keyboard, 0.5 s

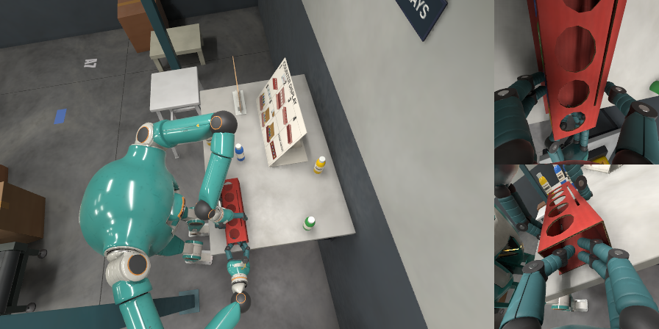R -130 1082 168, -12 36 93, 92 38 -3, 3, tips 0 -11 145, 12 9 147, -12 9 147. L -138 1059 249, 32 95 5, 93 -33 15, 86, tips 0 49 146, 12 -54 146, -12 -54 146. Base. Camera 1928, -7 90 44, 100 8 0

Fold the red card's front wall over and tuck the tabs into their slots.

R> z22 thumb 0 0 1 middle 0 1 0 L> d1 f4 i1 l4 x20 index 0 1 0 middle 0 1 0
